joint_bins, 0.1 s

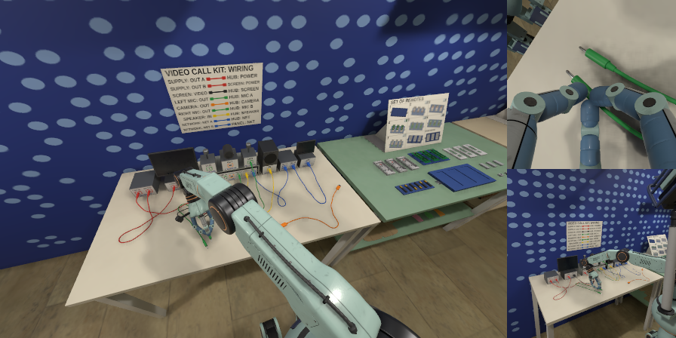R joints -29 72 39 5 100 13, 428 300 29, -61 -18 -78, 74 22 -63, 3, tips 0 -13 147, 7 3 143, -8 3 143. Torso joints 277. Base. Head -14 44. Camera 52 190 731, 70 -17 -69, -24 -97 0

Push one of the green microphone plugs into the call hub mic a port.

128 125 129 128 129 128 0 128 128 128 128 128 128 128 128 128 128 128 128 128 128 128
